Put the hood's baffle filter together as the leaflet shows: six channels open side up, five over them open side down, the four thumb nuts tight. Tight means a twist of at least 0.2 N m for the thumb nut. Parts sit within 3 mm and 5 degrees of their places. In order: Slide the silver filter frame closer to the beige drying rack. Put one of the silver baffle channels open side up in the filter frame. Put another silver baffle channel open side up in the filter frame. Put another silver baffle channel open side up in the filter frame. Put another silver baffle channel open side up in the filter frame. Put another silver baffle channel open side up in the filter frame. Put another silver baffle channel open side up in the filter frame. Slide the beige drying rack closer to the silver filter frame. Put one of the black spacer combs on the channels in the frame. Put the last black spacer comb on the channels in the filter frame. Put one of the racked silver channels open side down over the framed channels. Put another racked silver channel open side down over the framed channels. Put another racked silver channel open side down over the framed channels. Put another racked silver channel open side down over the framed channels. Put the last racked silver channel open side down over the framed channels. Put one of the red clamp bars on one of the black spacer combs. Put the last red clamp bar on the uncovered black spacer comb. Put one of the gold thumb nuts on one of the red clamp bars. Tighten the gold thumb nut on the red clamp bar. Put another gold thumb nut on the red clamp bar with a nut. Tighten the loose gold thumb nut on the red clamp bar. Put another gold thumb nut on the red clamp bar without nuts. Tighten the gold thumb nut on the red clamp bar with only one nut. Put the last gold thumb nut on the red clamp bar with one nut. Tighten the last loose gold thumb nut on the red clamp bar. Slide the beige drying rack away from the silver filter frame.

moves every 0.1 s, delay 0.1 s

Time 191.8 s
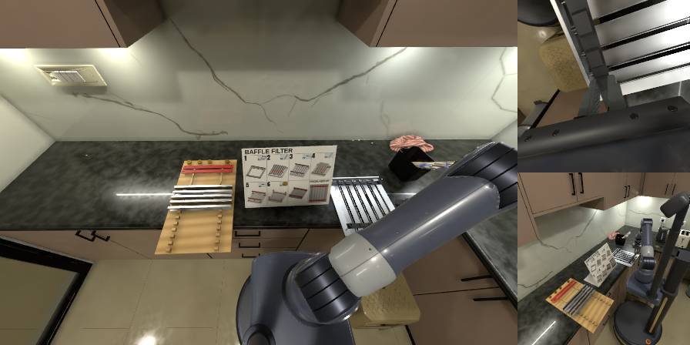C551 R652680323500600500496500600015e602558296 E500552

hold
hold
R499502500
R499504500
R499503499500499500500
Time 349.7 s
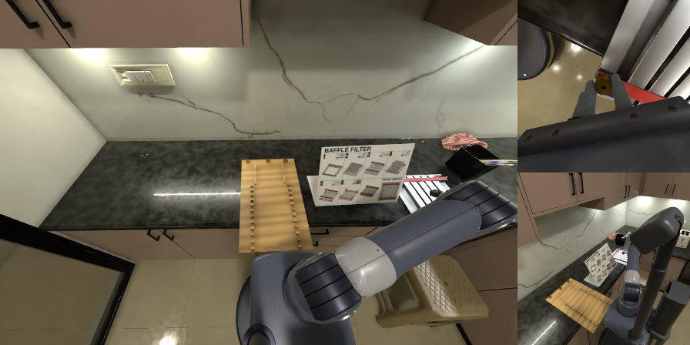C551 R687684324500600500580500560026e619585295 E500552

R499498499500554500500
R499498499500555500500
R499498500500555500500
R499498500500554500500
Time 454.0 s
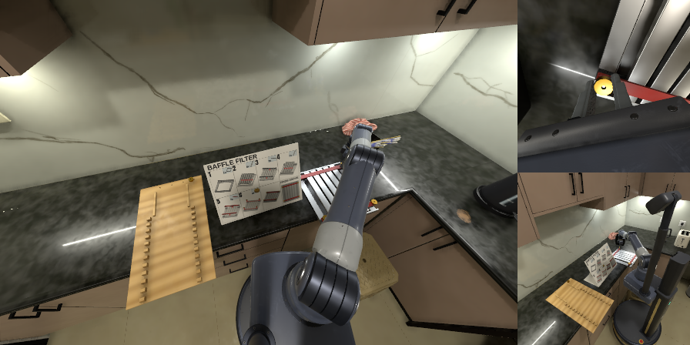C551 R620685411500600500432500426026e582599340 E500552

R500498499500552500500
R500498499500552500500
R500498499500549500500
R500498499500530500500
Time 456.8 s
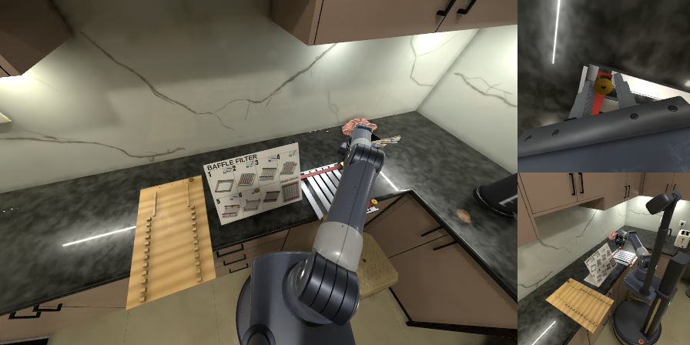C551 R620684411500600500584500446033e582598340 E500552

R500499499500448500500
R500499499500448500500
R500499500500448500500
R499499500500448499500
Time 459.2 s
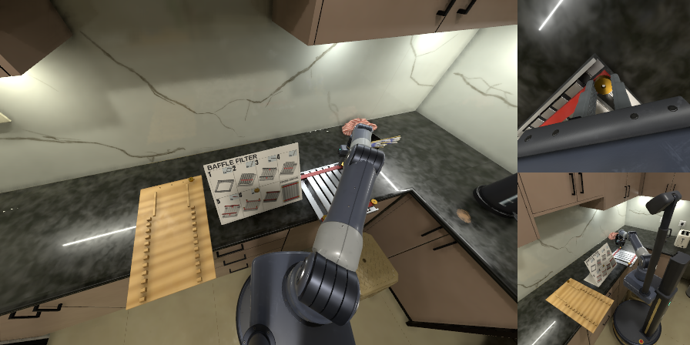C551 R620684411500600500597500477024e582599340 E500552

R500499500500552500500
R500499500500552500500
R501499499500553500500
R501499499500553500500
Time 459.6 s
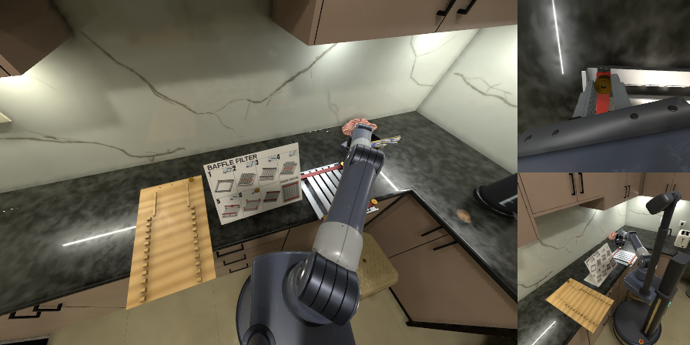C551 R620684411500600500552500415024e582599340 E500552

R501499499500552500500
R500499499500552500500
R500499499500553500500
R500499499500552500500
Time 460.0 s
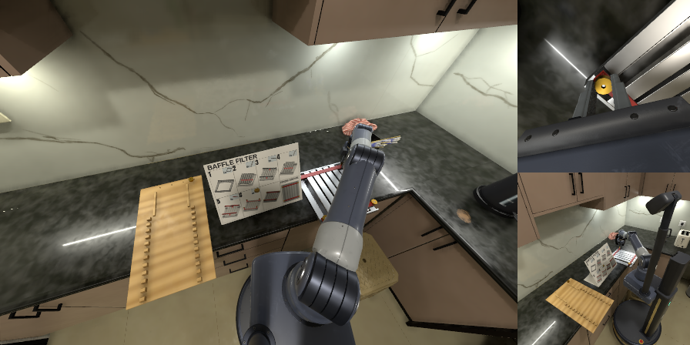C551 R620684411500600500485500401024e582599340 E500552

R500499499500552500500
R500499499500552500500
R500499499500553500500
R500499498500553500500
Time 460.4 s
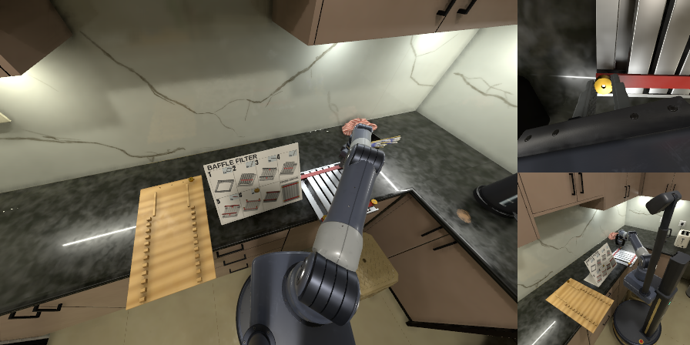C551 R620684411500600500414500450024e582599340 E500552

R500499498500552500500
R500499498500549500500
R500499498500530500500
R500499498500511500500
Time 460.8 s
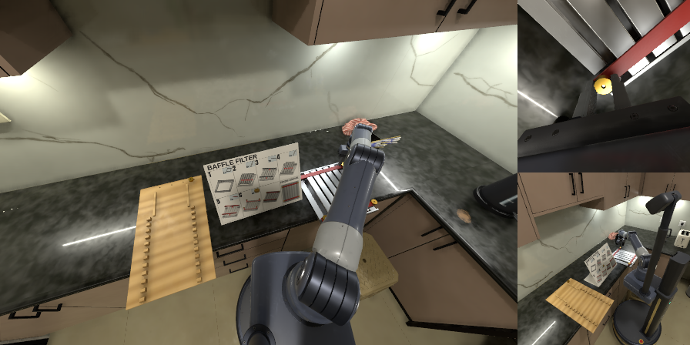C551 R620684411500600500402500520024e582598340 E500552

hold
hold
R499499499500499500515
R499499498500499500509
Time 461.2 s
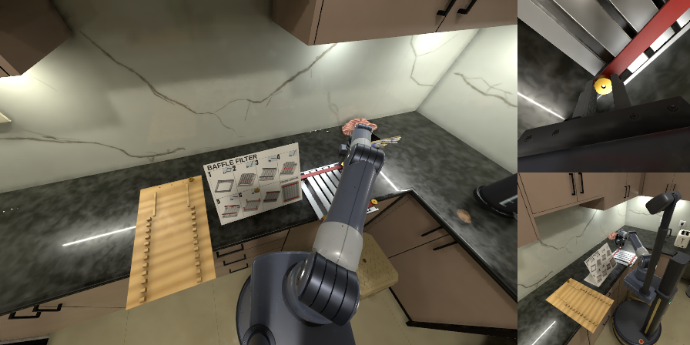C551 R620684411500600500403500524025e582598340 E500552

R500499499
hold
R500499499500497500500
R499499499500478500500
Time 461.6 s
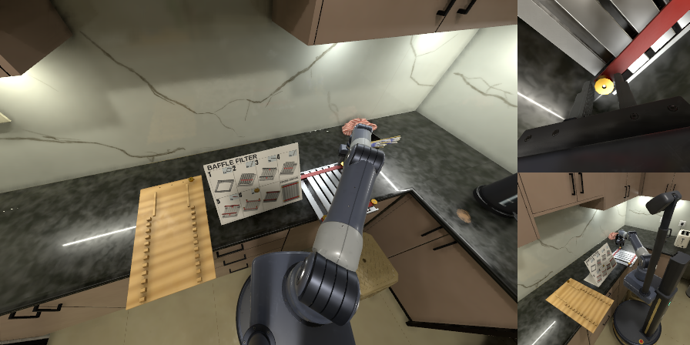C551 R620684411500600500403500523033e582599340 E500552

R499499499500458500500
R500499500500450500500
R500499500500448500500
R500499499500448500500
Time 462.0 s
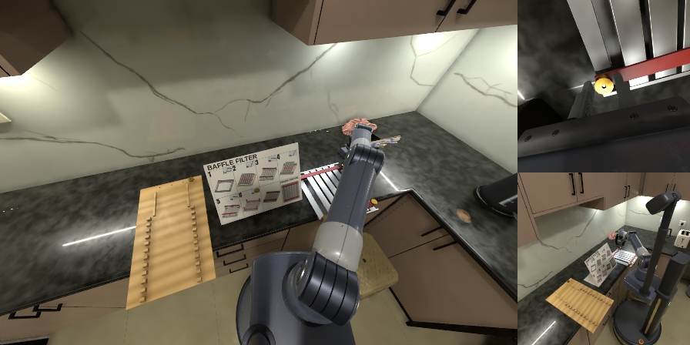C551 R620684411500600500404500471033e582599340 E500552

R499499498500448500500
R499499499500448500500
R500499499500447500500
R500499499500447500500
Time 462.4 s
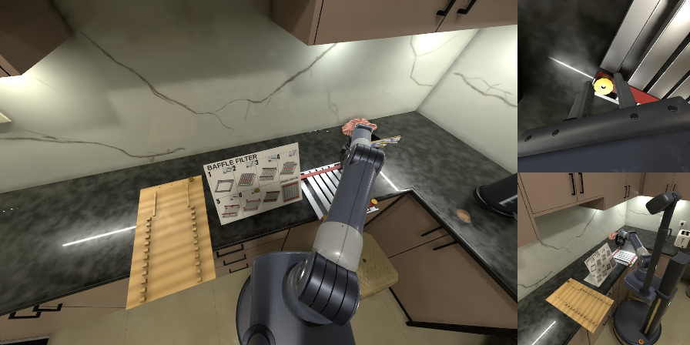C551 R620684411500600500452500412033e582598340 E500552

R500499498500447500500
R499499499500448500500
R499499500500449500500
R499499500500448500500
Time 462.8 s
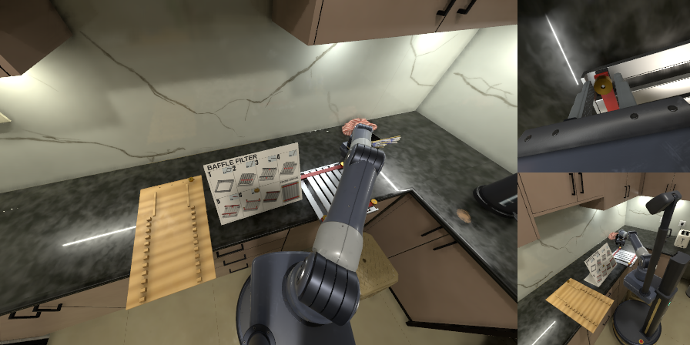C551 R620684411500600500539500408033e582598340 E500552

R500499499500447500500
R500500498500447500500
R500500498500448500500
R499499499500448500500
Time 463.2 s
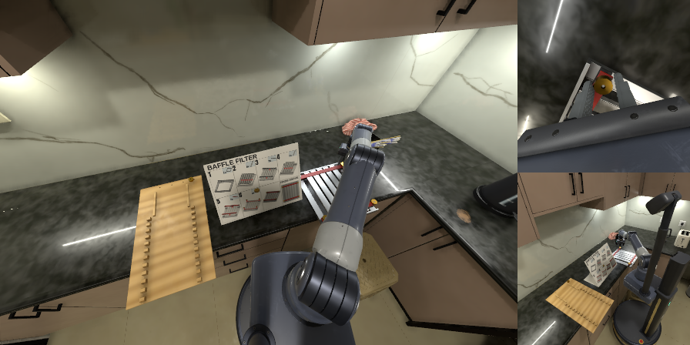C551 R620684411500600500589500455033e582599340 E500552

R500499500500448499500
R500499500500447499500
R499499499500448500500
R499499498500448500500
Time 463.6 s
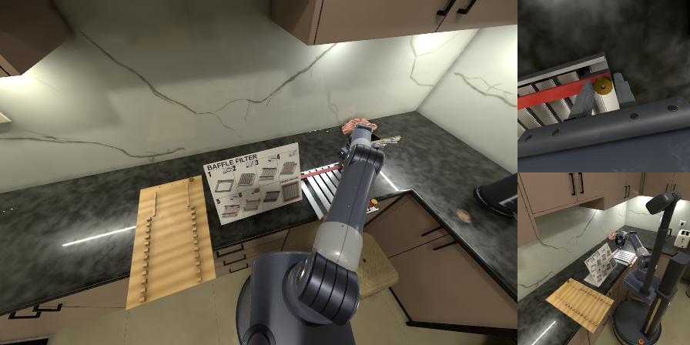C551 R620684411500600500591500541033e582599340 E500552

R500499498500448500500
R500499499500447500500
R500499500500448500500
R500499500500448500500
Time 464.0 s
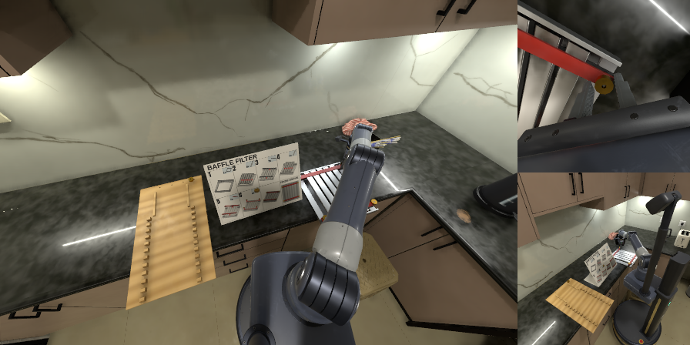C551 R620684411500600500535500594033e582599340 E500552

R499499499500452500500
R499499499500470500500
R500499499501493500467
R500499499501520500500
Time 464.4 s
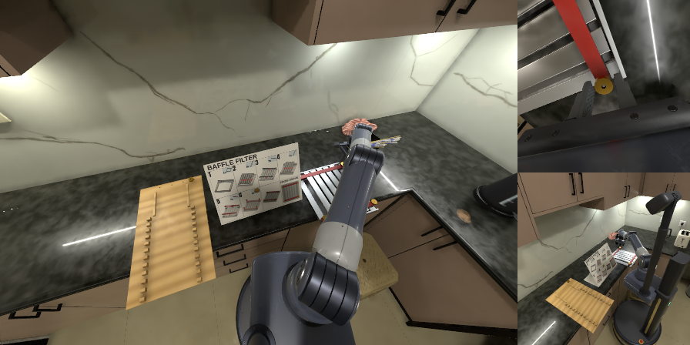C551 R620684411500600500480500598033e582599340 E500552

R500499499500541500500
R500499499500551500500
R500499499500553500500
R500499499500553500500
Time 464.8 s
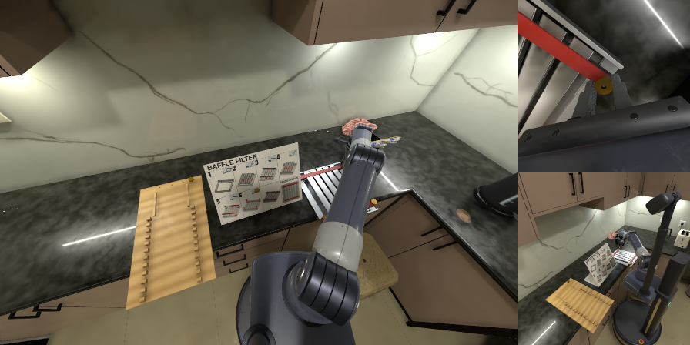C551 R620684411500600501540499592026e582598340 E500552

R500499500500552500500
R500498500500552500500
R499498500500552500500
R499498500500553500500
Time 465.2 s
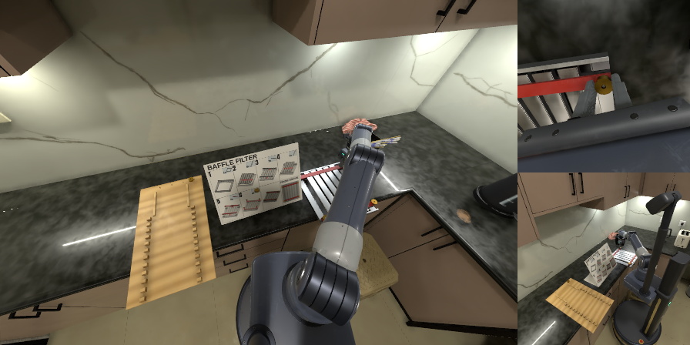C551 R620685411500600500593500536026e582599340 E500552

R499498500500553500500
R500498500501552500500
R500498500501552500500
R500498500501552500500
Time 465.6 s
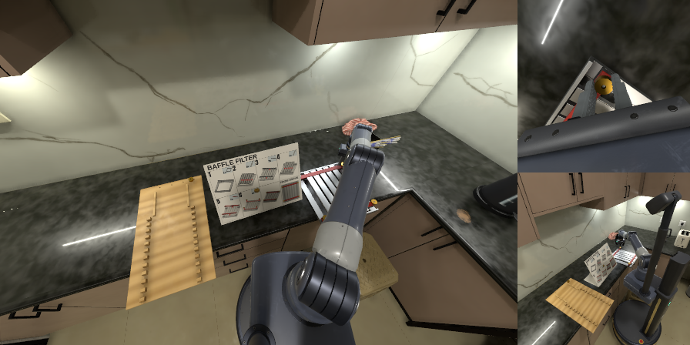C551 R620685411500600500591500459026e582599340 E500552

R500498500501553500500
R500498500501552500500
R499498499501552500500
R499498499501553500500
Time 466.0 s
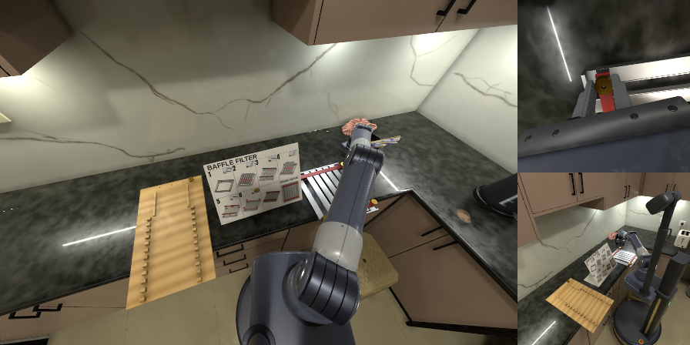C551 R620685411500600500534500406026e582599340 E500552

R499498499501552501500
R499498499501553501500
R499498499500553500500
R500498499500552500500
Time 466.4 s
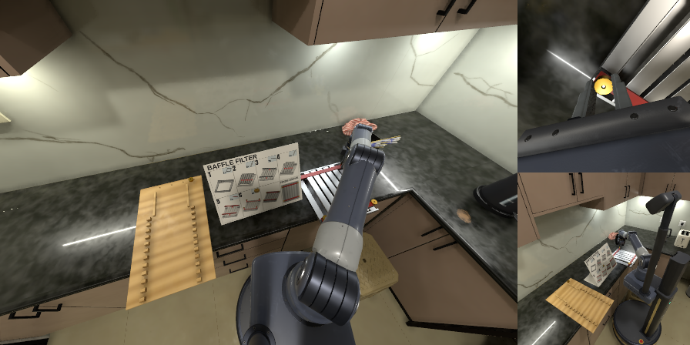C551 R620685411500600500457500410026e582598340 E500552

R500498499500552500500
R500498499500553500500
R499498499500553500500
R499498499500553500500
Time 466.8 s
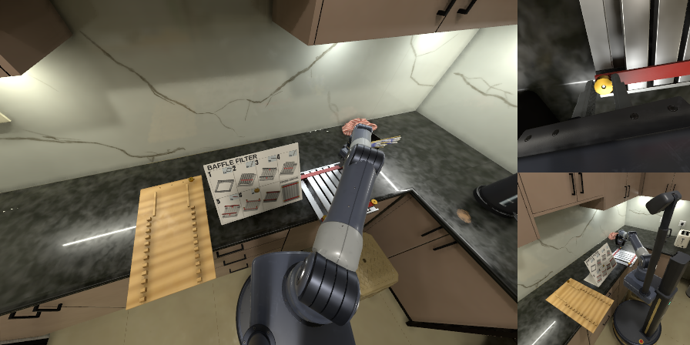C551 R620685411500600500409500458026e582599340 E500552

R499498499500548500500
R499498499500530500500
hold
hold
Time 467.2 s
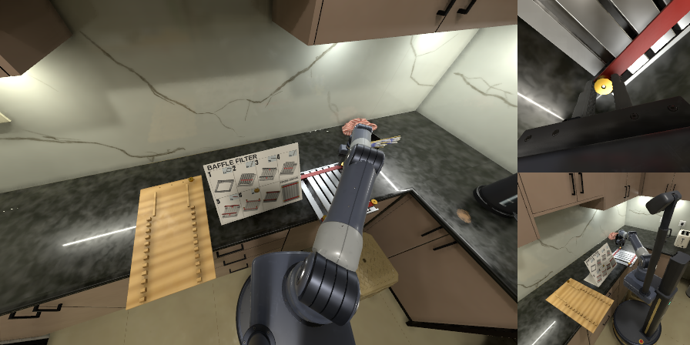C551 R620685411500600500403500523026e582599340 E500552

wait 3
R499497499
hold
R498497499
hold
hold
R499497499500500500515
R499497499500500500507
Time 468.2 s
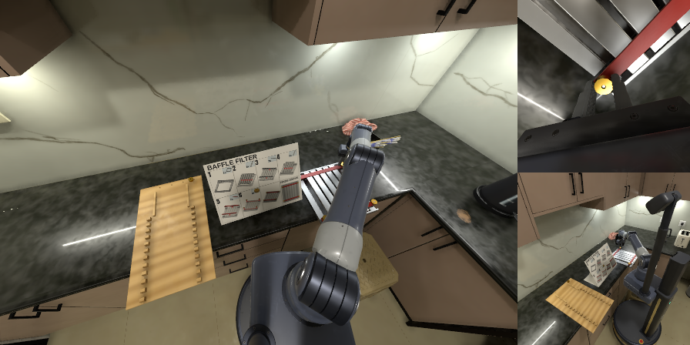C551 R620685411500600500403500523027e582599340 E500552

hold
hold
R500500498500497500500
R500500498500479500500
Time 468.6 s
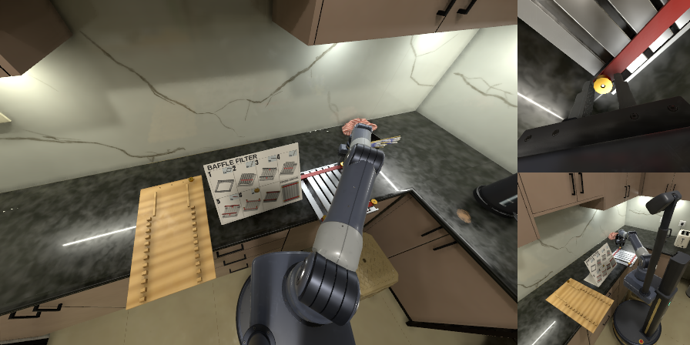C551 R620684411500600500403500522033e582599340 E500552

R500499499500458500500
R500499499500449500500
R500499499500448500500
R500499499501447500500
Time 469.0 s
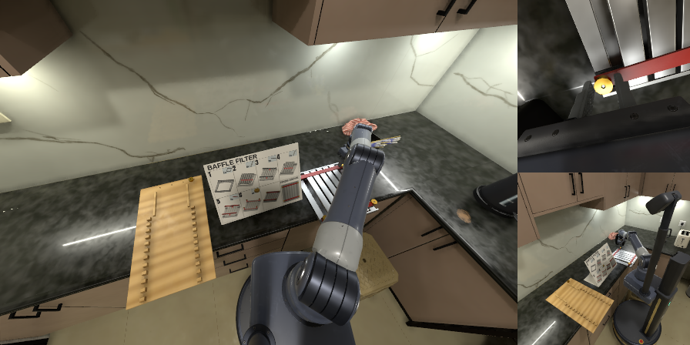C551 R620684411500600500407500462033e582598340 E500552

R500499499501448500500
R500499499500448500500
R499499499499448500500
R499499499500448500500
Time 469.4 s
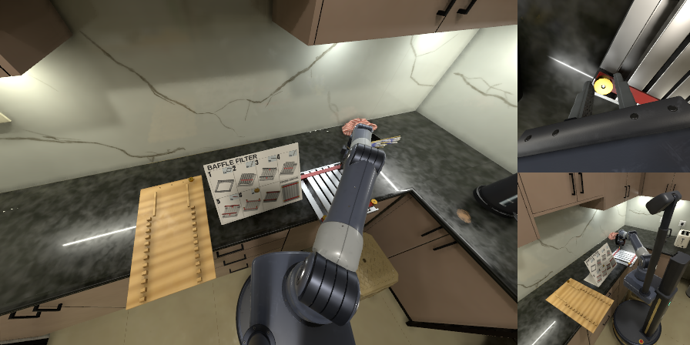C551 R620684411500600500453500412033e582598340 E500552

R499499499500448500500
R500499499500448500500
R499499499500449500500
R499499499500448500500
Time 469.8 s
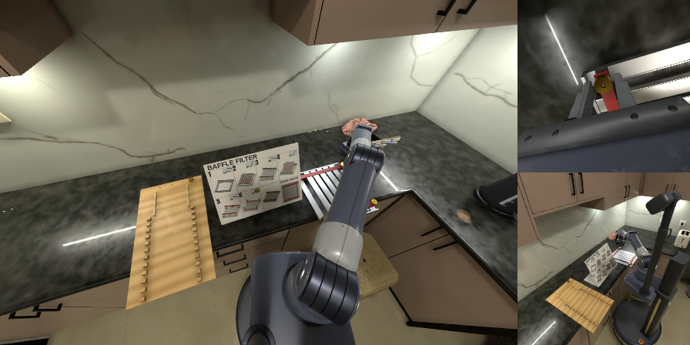C551 R620684411500600500539500408033e582598340 E500552

R500499500500448500500
R500499500500448500500
R500499499500448500500
R500499499500448500500
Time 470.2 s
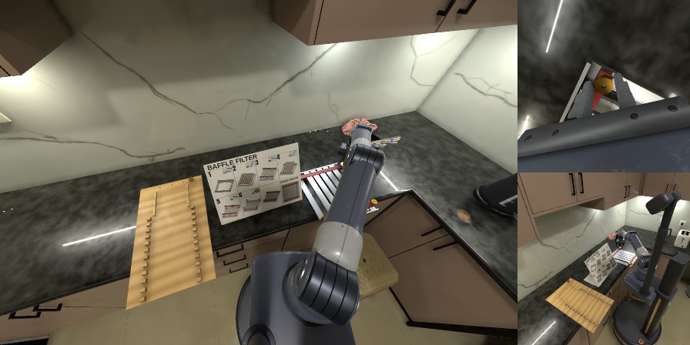C551 R620684411500600500593500464033e582599340 E500552

R500499499500448500500
R500499498500448500500
R500499498500448500500
R499499499501448500500
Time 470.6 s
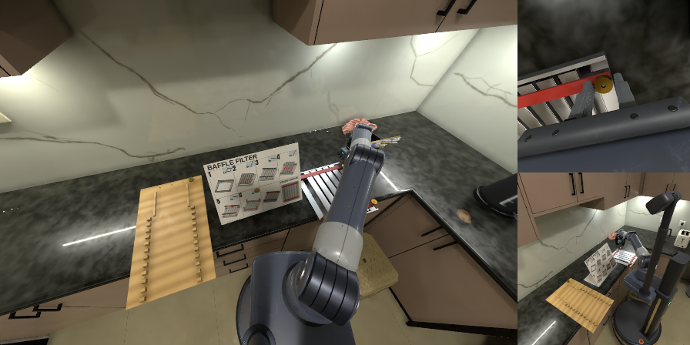C551 R620684411500600500591500540033e582599340 E500552

R499499499501448500500
R500498499500448499500
R500499499500447499500
R499499500500448500500
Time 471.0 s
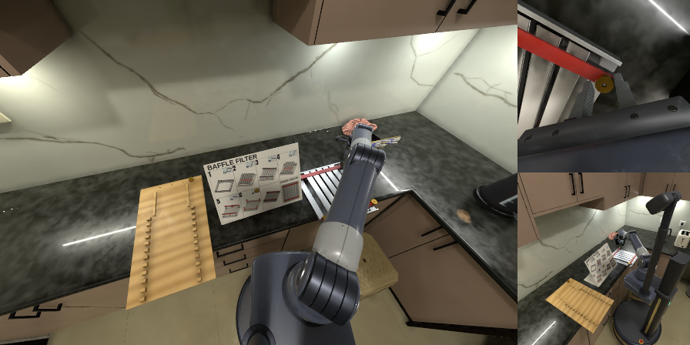C551 R620684411500600500535500594033e582598340 E500552

R499499499500452500500
R500499499500470500500
R500499499500493500467
R500499499500520500500
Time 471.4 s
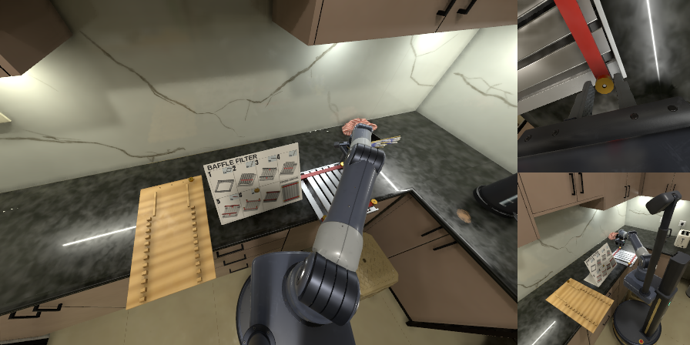C551 R620684411500600500480500598033e582598340 E500552

R500499499500542500500
R500499499500551500500
R500499499500553500500
R500499499500552500500
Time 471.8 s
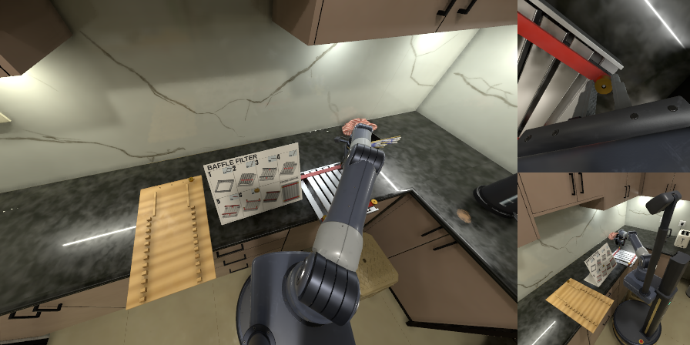C551 R620684411500600500540500592025e582598340 E500552

R500499499500552500500
R500499498500552500500
R500499498500552500500
R500499498500552500500
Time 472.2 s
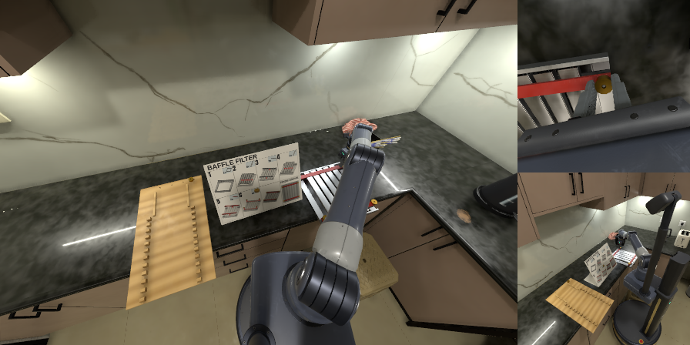C551 R620684411500600500590500545025e582598340 E500552

R500499499500552500500
R500499499500552500500
R500499499500552500500
R500499499500553500500
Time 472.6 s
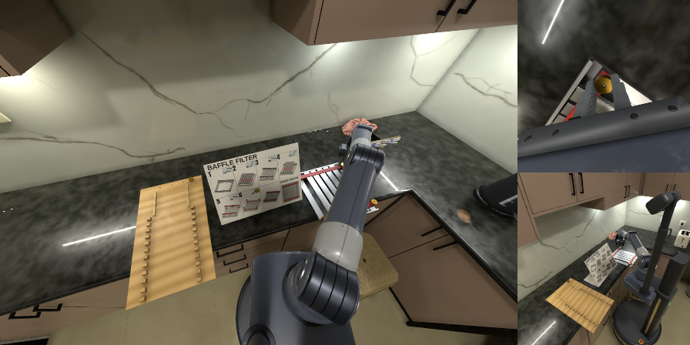C551 R620684411500600500591500459024e582598340 E500552

R500499499500553500500
R499499499500552500500
R499499499500552500500
R499499499500552500500
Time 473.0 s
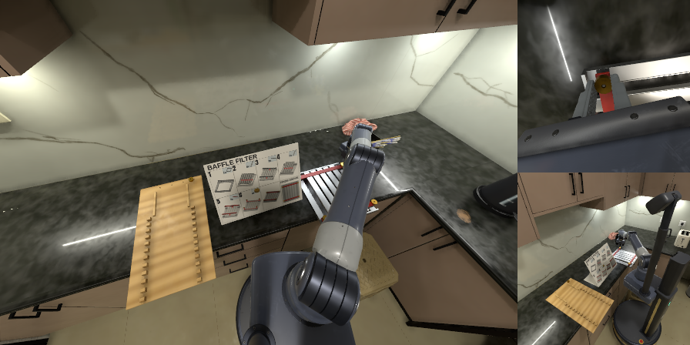C551 R620684411500600500534500406024e582598340 E500552

R499499499500552500500
R499499499500552500500
R499499499500552500500
R499499499501553500500
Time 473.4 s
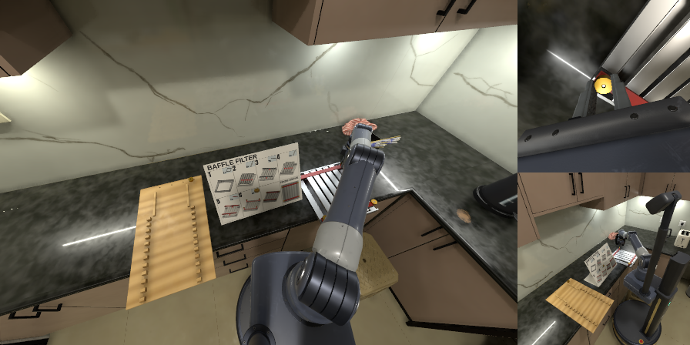C551 R620684411500600500457500410024e582599340 E500552

R499498499501552500500
R499498499500552500500
R499498499500552500500
R499498499500553500500
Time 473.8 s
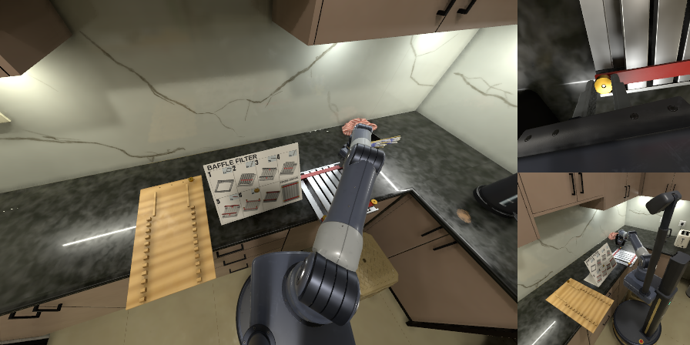C551 R620684411500600500405500468024e582598340 E500552

R499498499500548500500
R499498499500530500500
hold
hold
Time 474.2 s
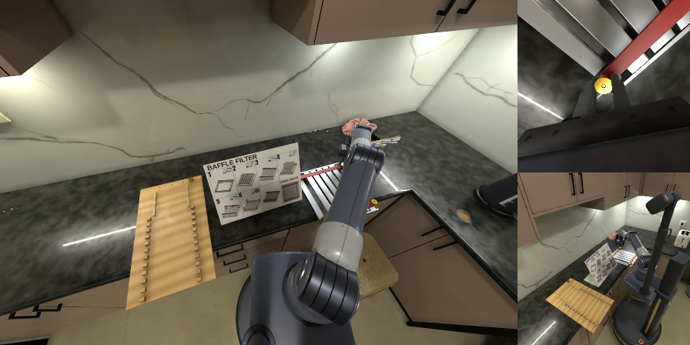C551 R620684411500600500403500523024e582598340 E500552

hold
R499498499500500500515
R499498499500500500509
hold
hold
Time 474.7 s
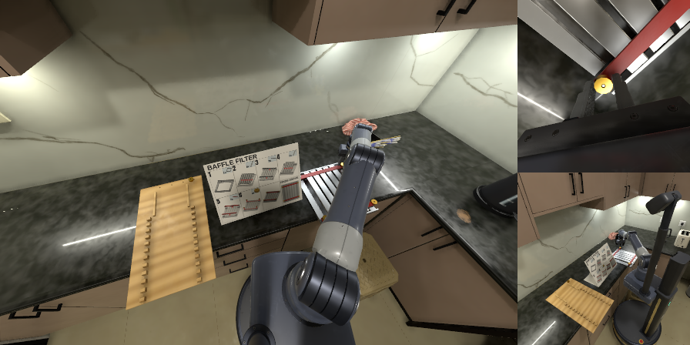C551 R620684411500600500403500523034e582598340 E500552

R500500499500489500500
R500500499500469500500
R500499499500455500500
R500499499500452500500
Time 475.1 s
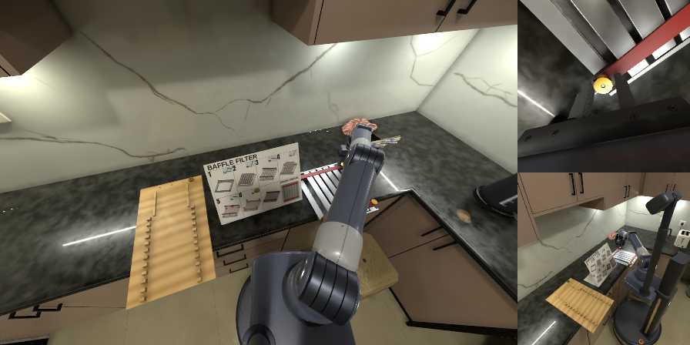C551 R620684411500600500401500510033e582598340 E500552

R500499499500452500500
R500499498500452500500
R500499498500451500500
R500499499500451500500
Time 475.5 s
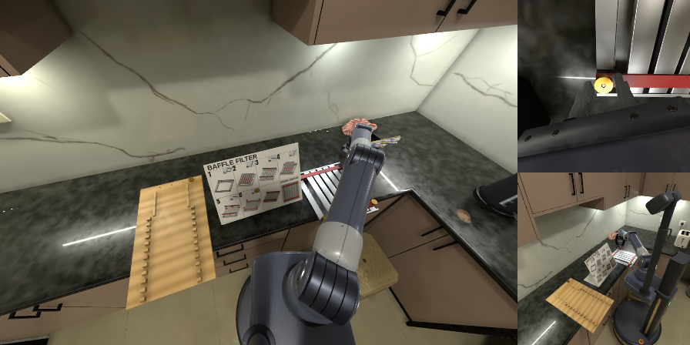C551 R620684411500600500419500442033e582598340 E500552

R499499500500451500500
R499499499500451500500
R499499499500451500500
R500499499500451500500
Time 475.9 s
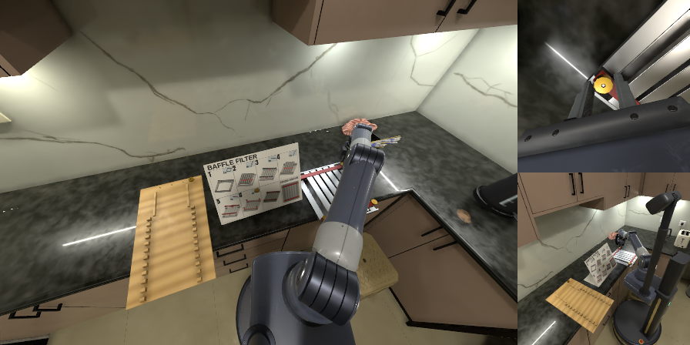C551 R620684411500600500480500402033e582598340 E500552

R500499499500451500500
R499499499500450500500
R499499499500451500500
R499499500500451500500
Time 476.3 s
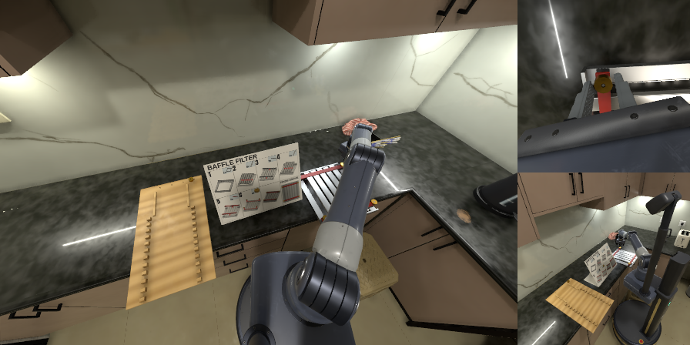C551 R620684411500600500560500420033e582598340 E500552

R500499500500462500500
R500499499500482500500
hold
hold
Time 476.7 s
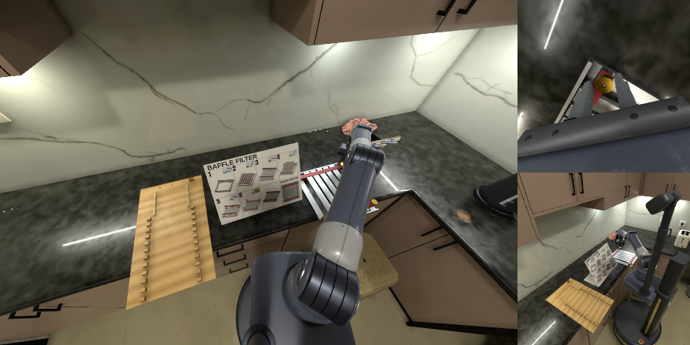C551 R620684411500600500592500461033e582598340 E500552

R499499499500500500467
hold
hold
hold
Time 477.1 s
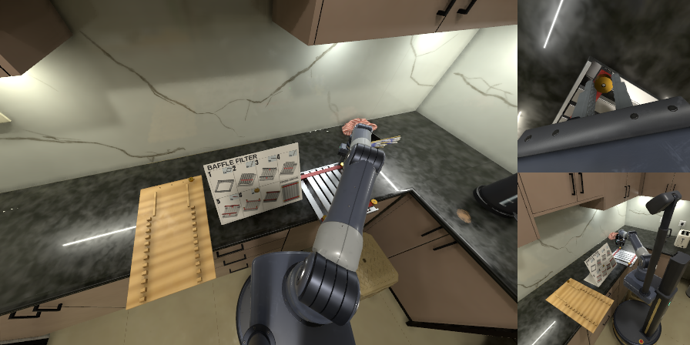C551 R620684411500600500592500461026e582598340 E500552

R499499500500509500500
R500499500500525500500
R500499500501535500500
R500499500501538500500
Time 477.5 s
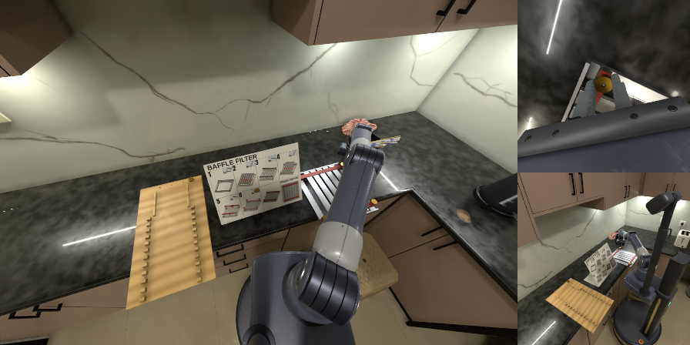C551 R620684411500600500588500452026e582599340 E500552

R500499499501539500500
R500499499501540500500
R500499499500531500500
R500499499500515500500
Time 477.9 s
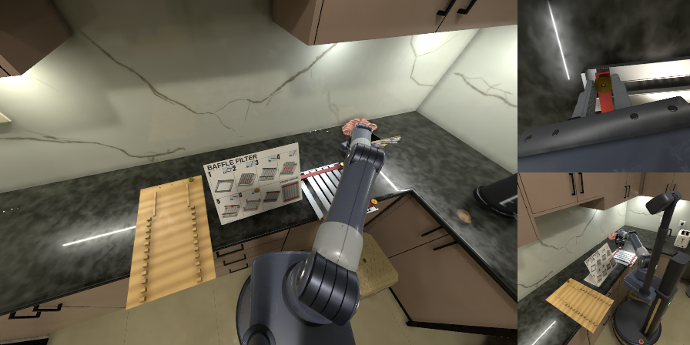C551 R620684411500600500541500409026e582598340 E500552

hold
hold
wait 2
R500500499
R501500499
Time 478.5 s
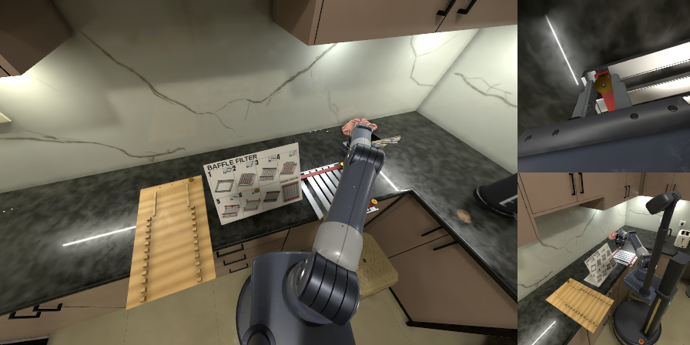C551 R620684411500600500530500404026e582598340 E500552

hold
hold
R501500499500514500500
R501500499501527500500
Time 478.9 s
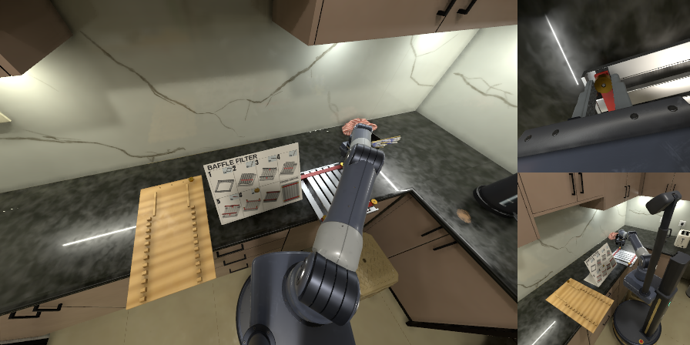C551 R620684411500600500529500404026e582599340 E500552

R500500498500532500500
R500500498500530500500
R500500499500518500500
hold
